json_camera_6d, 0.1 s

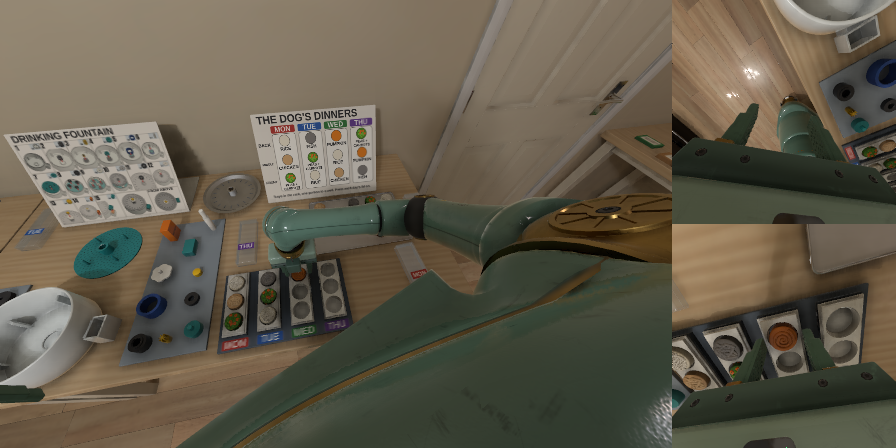R -106 130 631, 0 60 80, 99 -13 10, 52. L -535 316 359, 0 59 80, 55 -67 50, 69. Base. Camera 637, 0 -60 -80
{"right": {"position": [-0.106, 0.130, 0.631], "rotation": [-0.163, -0.786, 0.596, 0.987, -0.131, 0.098], "gripper": 0.052}, "left": {"position": [-0.535, 0.316, 0.359], "rotation": [-0.834, -0.446, 0.326, 0.553, -0.670, 0.496], "gripper": 0.069}, "base": [0.000, 0.000, 0.000]}

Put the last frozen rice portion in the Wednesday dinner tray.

{"right": {"position": [-0.086, 0.102, 0.628], "rotation": [-0.198, -0.781, 0.592, 0.980, -0.159, 0.118], "gripper": 0.056}, "left": {"position": [-0.535, 0.316, 0.359], "rotation": [-0.834, -0.446, 0.326, 0.553, -0.670, 0.496], "gripper": 0.069}, "base": [0.000, 0.000, 0.000]}
